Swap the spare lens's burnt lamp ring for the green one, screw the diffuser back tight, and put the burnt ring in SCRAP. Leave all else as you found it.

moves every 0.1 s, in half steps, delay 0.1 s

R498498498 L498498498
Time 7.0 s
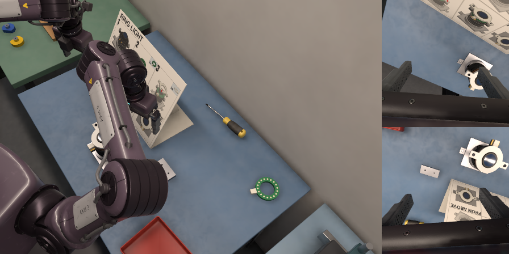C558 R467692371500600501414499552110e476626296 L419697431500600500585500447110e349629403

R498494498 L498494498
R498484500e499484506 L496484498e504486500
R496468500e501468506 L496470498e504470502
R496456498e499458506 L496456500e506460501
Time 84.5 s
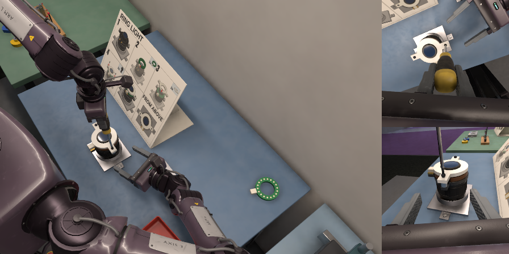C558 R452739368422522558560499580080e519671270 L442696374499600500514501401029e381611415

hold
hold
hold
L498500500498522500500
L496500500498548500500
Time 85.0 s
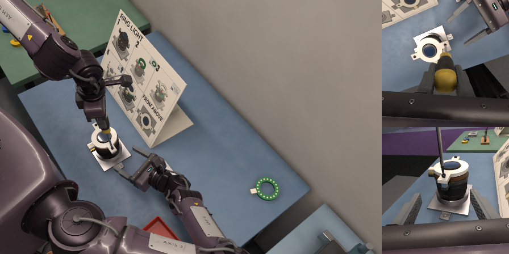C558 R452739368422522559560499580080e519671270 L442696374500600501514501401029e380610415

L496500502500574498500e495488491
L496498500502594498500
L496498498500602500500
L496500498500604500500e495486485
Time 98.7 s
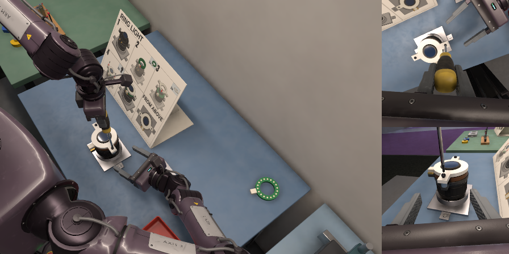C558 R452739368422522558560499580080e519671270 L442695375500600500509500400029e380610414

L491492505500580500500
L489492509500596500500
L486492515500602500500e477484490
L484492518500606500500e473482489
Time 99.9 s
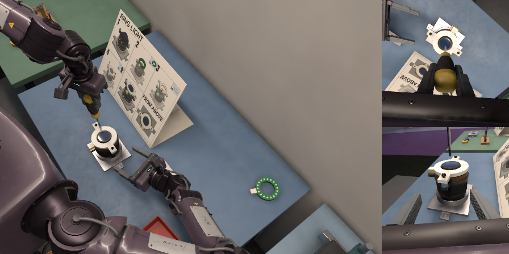C558 R452739368422522559560499580080e519671270 L433693388500600500419500559029e360602409

L477506528500608500500e480516516
L479506526500608500500e484520520
L480506522502608500500
L482504518502608500500e488514515
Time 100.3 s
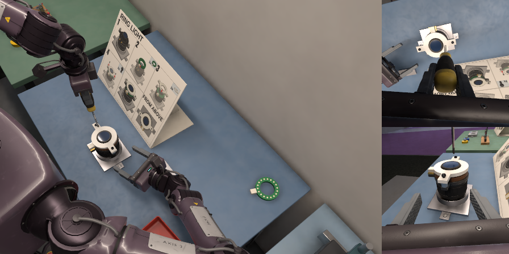C558 R452740368422522558560499580080e519671270 L429694394500600500488500599029e356605412

L487504513500606500500
L489506509500600500500
L491506505500590500500
L494504501500570500500e501508508
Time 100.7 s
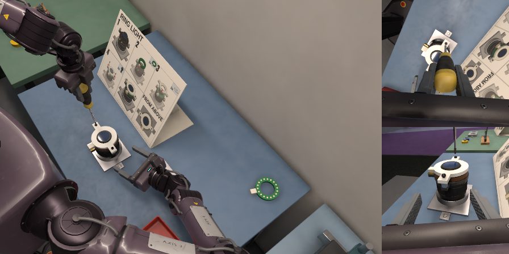C558 R451739368422522559560499580080e519671270 L426696397500600500561500579029e354606413

L496502500500546500500
L498502500500524500500
L498500500
hold
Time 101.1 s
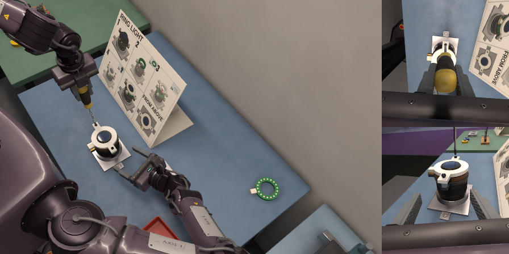C558 R452739368422522559560499580080e519671270 L426697397500600500582500557029e354607415

hold
hold
L498502500
L498508500
L498508500
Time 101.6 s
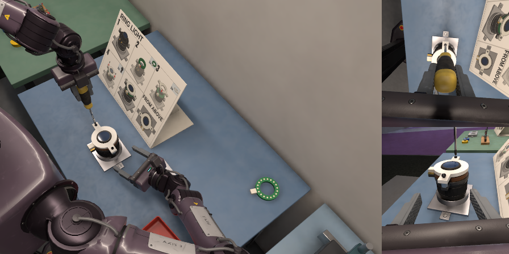C558 R451739368422522558560499580080e519671270 L426697397500600500582500558029e354608415

L496506500
L496506498
L496510498
hold
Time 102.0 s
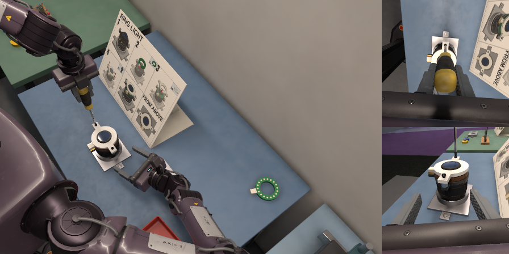C558 R451739368422522559560499580080e519671270 L426698397500600500582500558029e354608415

hold
L498510500498490500500
L498510500498480500500
L496510500500470498500
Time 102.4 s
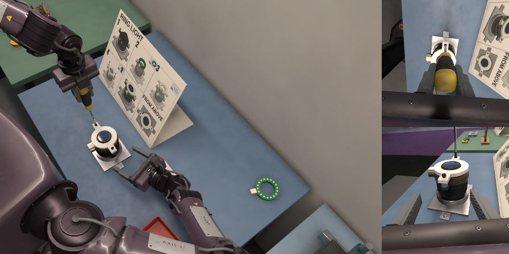C558 R451739368422522559560499580080e519671270 L426698397500600500579500562029e355608415

L496510500500460498500
L498510500500450500500
L498510502498442500500
L498510502498432498500
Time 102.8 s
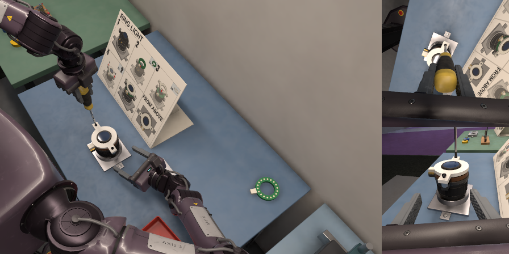C558 R451739368422522559560499580080e519671270 L426698397500600500550500586029e355610417

L496510500500422498500
L496510500500412498500e503512510
L496512500500406498500e503510508
L498510500500402500500e505514513
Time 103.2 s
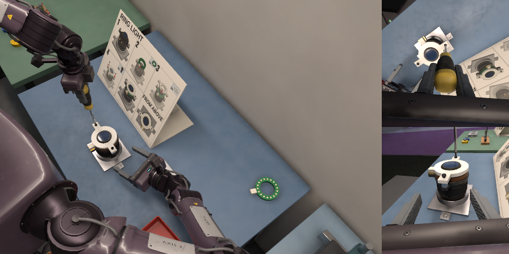C558 R451739368422522559560499580080e519671270 L426698397500600500498500600029e355611418

L498510500500400500500e505516513
L498510502500398500500e501508508
L496510500500400498500e498496498
L496510500500400498500e498498498
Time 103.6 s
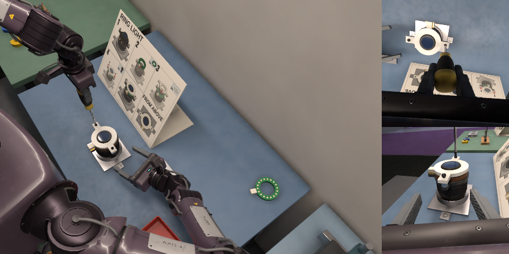C558 R452739368422522559560499580080e519671270 L426698398500600500424500565029e356612419

L496512498500400498500e501508506
L496512500500400500500e505512511
L496512500498400500500e501510508
L496512500498400498500e498498498
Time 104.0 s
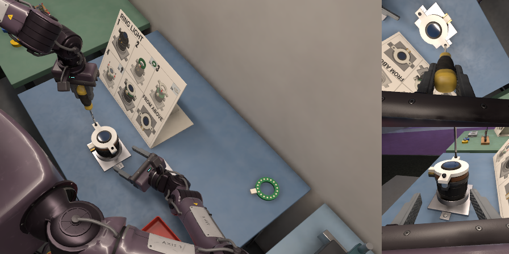C558 R451739368422522559560499580080e519671270 L426698398500600501400500505029e356613419

L496512500500400498500
L496510498500400500500e503510508
L498510500498400500500e503512508
L498510500498400500500e502502500
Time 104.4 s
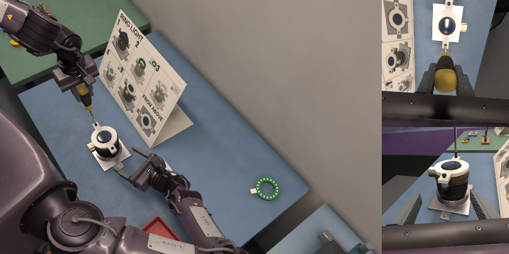C558 R451740368422522558560499580080e519671270 L426698398500600501424500435029e356613419

L498510500500400498500e500496498
L498510498500400498500e502502502
L498510500500400498500e503510508
L498510500500400498500e503516512
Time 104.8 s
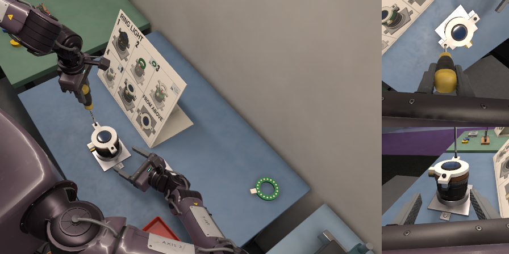C558 R451739368422522559560499580080e519671270 L426698397499600501489500401029e356612419

L498510500500404498500e501516512
L498512500500422498500e501512510
L496510500500442498500e499510508
L496506500500468498500
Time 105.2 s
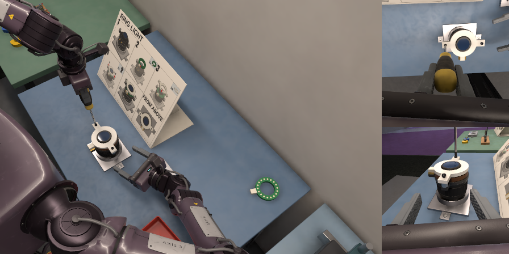C558 R451739368422522559560499580080e519671270 L426698397499600500550501413029e356614420

L498500500
L498494500
L498490500e495488491
L498490498e497486492
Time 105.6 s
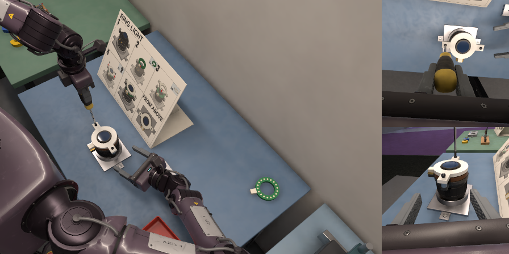C558 R452739368422522558560499580080e519671270 L426697398500600500558500418029e355613419

Le500494496
hold
hold
L498500500500522500500
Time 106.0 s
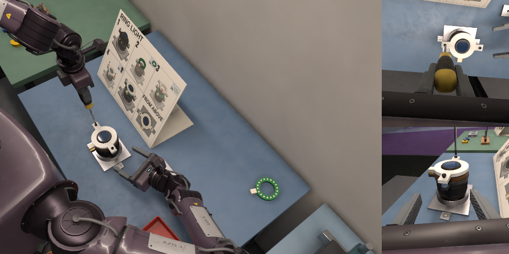C558 R451739368422522559560499580080e519671270 L426696397500600500557500418029e355612419

L498500500500548500500
L498500500500574500500e501492494
L498498500500594500500
L498498498500602500500
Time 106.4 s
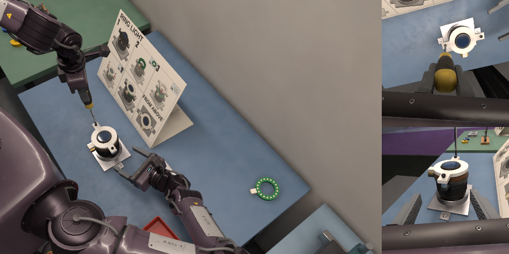C558 R451739368422522558560499580080e519671270 L426697397500600500508500400029e355611418

L496498498500604500500e501488492
L496498500500604500500
L498500498500604500500e499488490
L496500500500606500500
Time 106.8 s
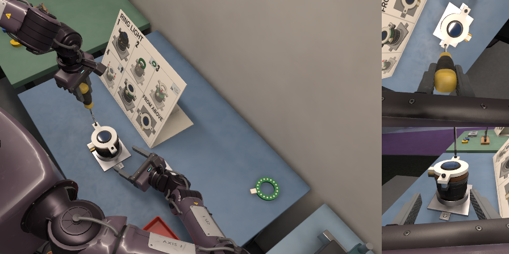C558 R451740368422522558560499580080e519671270 L426697398500600500435500424029e354609416

L496498500500606498500e497488490
L496498500500604498500
L498498498502604498500
L498500498502606500500e506506505
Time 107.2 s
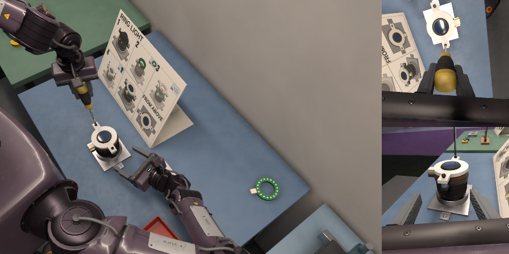C558 R451739368422522559560499580080e519671270 L426697398500600500401500484029e354607414

L498498500500606500500
L496498500500604500500
L496498498500604500500e504500502
L496498498500606500500
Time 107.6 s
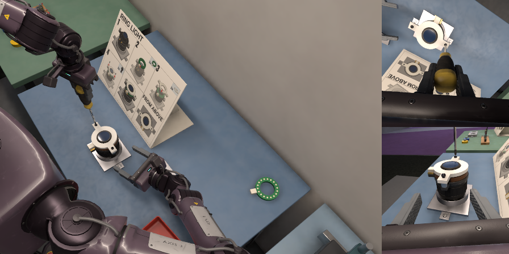C558 R452739368422522559560499580080e519671270 L426697398500600500426500567029e354607415

L498498498500606500500
L498498500500604500500
L498498500500604500500e504504504
L498500500500606500500
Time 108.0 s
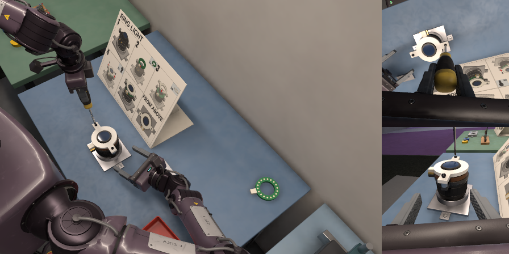C558 R452739368422522559560499580080e519671270 L426696398500600500486500599029e354607414

L498500500500606500500
L498498498500604500500
L496498498500600500500e501506506
L496500500500574500500
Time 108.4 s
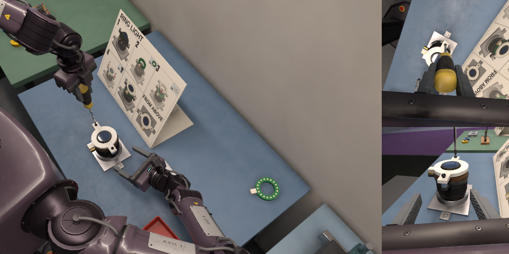C558 R451739368422522558560499580080e519671270 L426696397500600500561500579029e354607414

L498500500500544500500
L498504500500520500500
L498508498
L498510498
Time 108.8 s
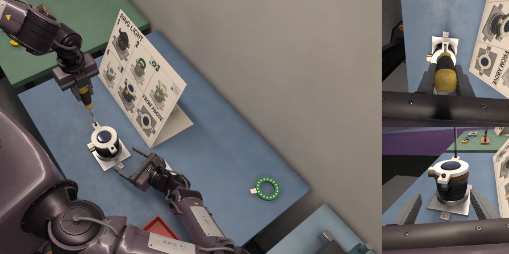C558 R451739368422522559560499580080e519671270 L426697397500600500582500558029e354608415

L496508500500500500500
L496508500
hold
hold
L496508500500478500500
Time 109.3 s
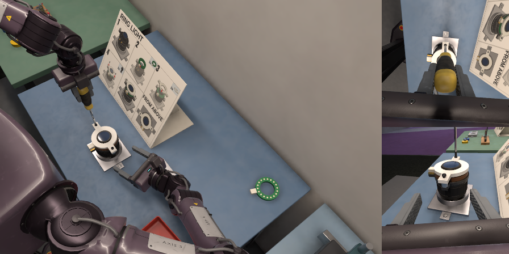C558 R451739368422522559560499580080e519671270 L426698397500600500582500558029e355608415

L496508500500454498500
L496508500500426498500
L496508500500406500500
L498508500500398500500e505512513
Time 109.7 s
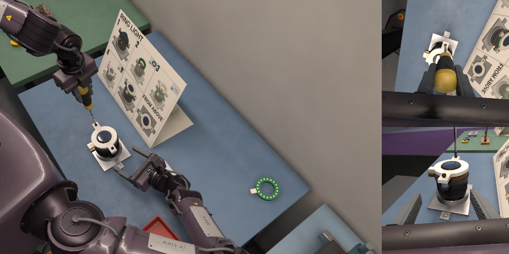C558 R451739368422522558560499580080e519671270 L426698397500600500559500581029e355609416

L498508500498394500500e505510509
L498508500500394500500e505510511
L496506500500396498500e505514511
L496506500500396498500
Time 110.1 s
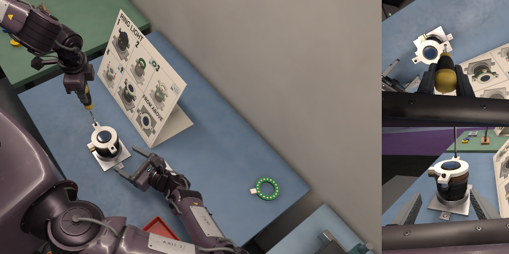C558 R451739368422522558560499580080e519671270 L426698398500600500486500599029e356611418

L498506500500394498500e503510508
L498508500500394500500e502494496
L498508500500394500500e500496498
L496508498500394498500e501508506
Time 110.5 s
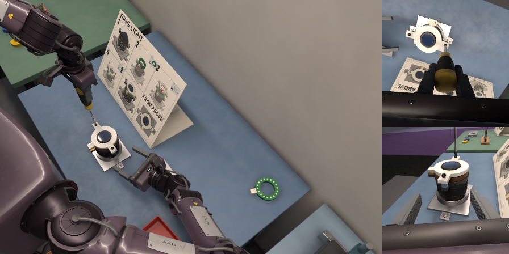C558 R451739368422522559560499580080e519671270 L426698398500600500414500552029e356612419

L496508498500396498500e501512510
L496508500498396498500e500504502
L496508500498394498500e498498498
L496508498500394500500e502502502
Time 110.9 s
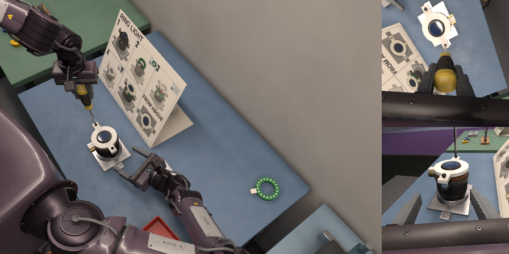C558 R451739368422522558560499580080e519671270 L426698398500600501401500486029e355612419

L498508498500396500500e505510507
L498508500498396500500e505512509
L498508500498396498500e500498498
L498508498500394498500e498496498
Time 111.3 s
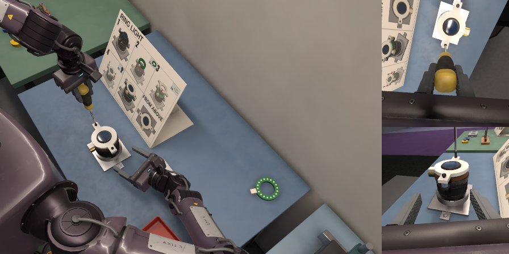C558 R451739368422522559560499580080e519671270 L426698398499600501440500420029e356613419

L496508498500394498500e502506504
L496508498500396498500e501514512
L498508500498398498500e501516512
L498508500498416498500e501512510
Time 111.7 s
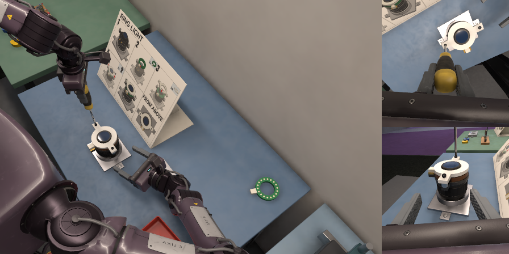C558 R451739368422522559560499580080e519671270 L426698397500600501523501403029e356613419

L498506500498440498500
L498502500500468498500
L498498498500488498500
L498492498
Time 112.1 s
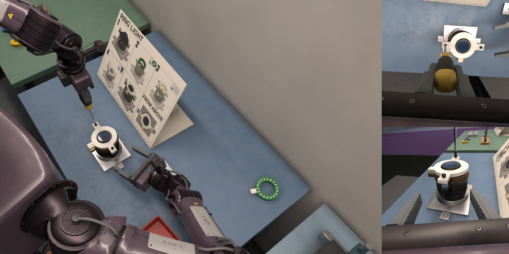C558 R451740368422522559560499580080e519671270 L426698397499600500556500417029e356614420

L498488500e497488488
hold
hold
hold
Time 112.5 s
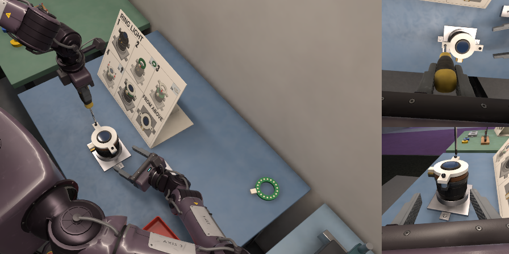C558 R451739368422522558560499580080e519671270 L426696397500600500557500418029e355612419

hold
L498498500500522500500
L496498498500548500500
L496498498500574500500e501492494
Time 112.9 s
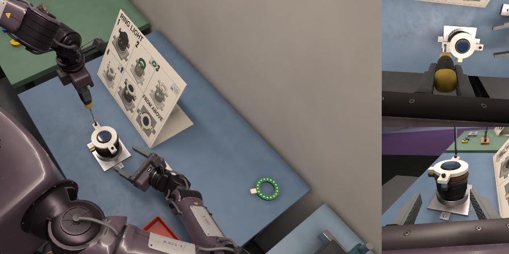C558 R452739368422522559560499580080e519671270 L426696397500600500552500415029e355612419

L496498498500594500500
L498498498500602500500e501488490
L498500500500604500500
L498500500500604500500
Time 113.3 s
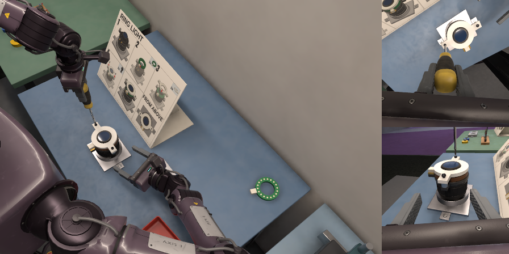C558 R451739368422522558560499580080e519671270 L426696397500600500479500402029e354610417

L498500500502606500500e501486488
L498500500502606500500
L498498498500604500500
L498498500500604498500e499490490
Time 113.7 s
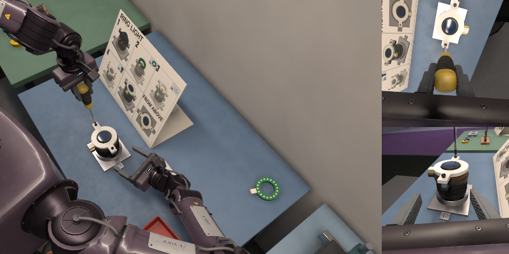C558 R451739368422522558560499580080e519671270 L426696398500600501421500439029e354608415

L498500500500606498500e500500500
L496500500500606500500
L496498500500604500500
L498498498500604500500
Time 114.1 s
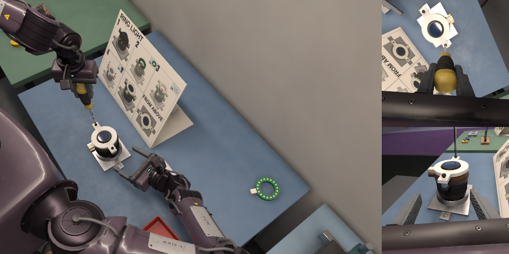C558 R451739368422522558560499580080e519671270 L426697398500600500403500524029e354607414

L496498498500606500500e504504504
L496498498500606500500
L498500500500604498500
L498500500500604498500
